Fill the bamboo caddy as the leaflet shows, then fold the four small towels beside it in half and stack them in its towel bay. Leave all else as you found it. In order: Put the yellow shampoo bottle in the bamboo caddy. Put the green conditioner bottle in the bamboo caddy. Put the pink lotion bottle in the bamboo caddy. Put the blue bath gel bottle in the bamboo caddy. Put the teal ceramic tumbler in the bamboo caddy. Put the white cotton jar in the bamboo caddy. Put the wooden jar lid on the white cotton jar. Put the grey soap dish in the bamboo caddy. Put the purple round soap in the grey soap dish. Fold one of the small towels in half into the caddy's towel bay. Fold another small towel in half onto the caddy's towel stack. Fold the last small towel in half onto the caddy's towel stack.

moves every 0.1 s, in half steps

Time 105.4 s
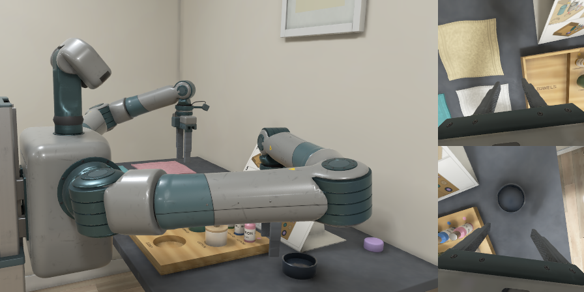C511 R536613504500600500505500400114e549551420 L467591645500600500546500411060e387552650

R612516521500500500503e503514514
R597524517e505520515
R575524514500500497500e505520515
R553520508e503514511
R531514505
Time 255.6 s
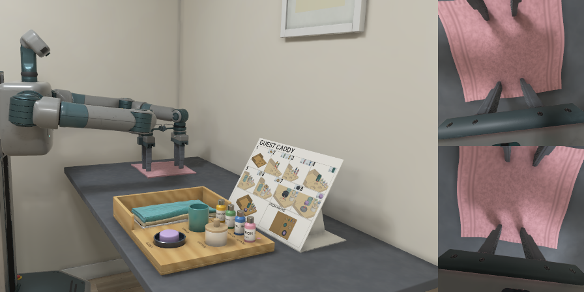C511 R412631768500600500545500411051e416558684 L451631788500600500454500589052e373558823

R499504499
L499504499
hold
R499504499
hold
R499504499503498500490 L499504499500500500490
R499506499503500500490 L499504499500500500490
R498506496500500500490 L499506499500500500490
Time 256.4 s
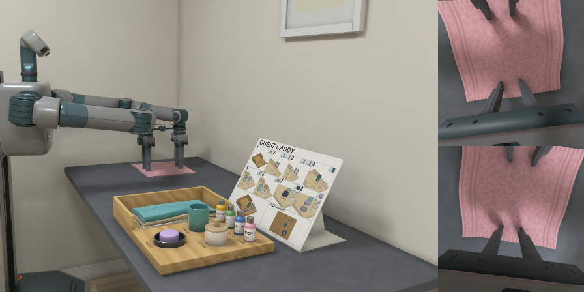C511 R412632768500600501546500411042e417559683 L451632788500600500454500589042e373558823

R498504496500500500490 L499504499500500500490
R498504496500500500490 L499504499500500500490
R499506499500500500490 L497504500500500500490
R499506499500500500490 L499504499500500500490
R499504499499500501490 L499506499500500500490
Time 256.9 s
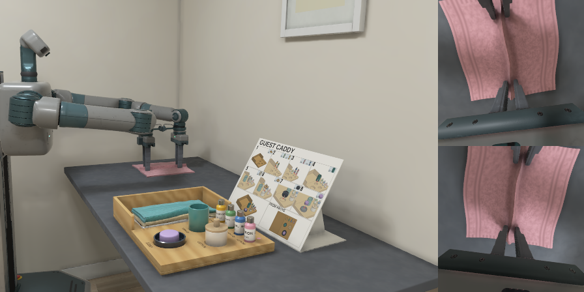C511 R412632768501600500546500411020e417559683 L451632788500600500454500589016e373559823

R499504499500500500490 L499504499500500500492
R497504497500500500493 L499504499500500500493
R498504496500500500495
hold
R498506496
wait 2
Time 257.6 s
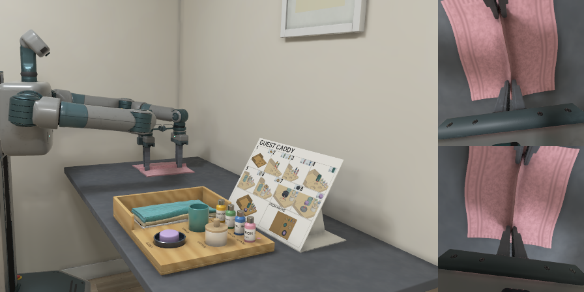C511 R412632768501600500546500411005e417559683 L451632788500600499454501589007e373559823

R498504496501500501490
hold
R498506496
R498506496499500501500
hold
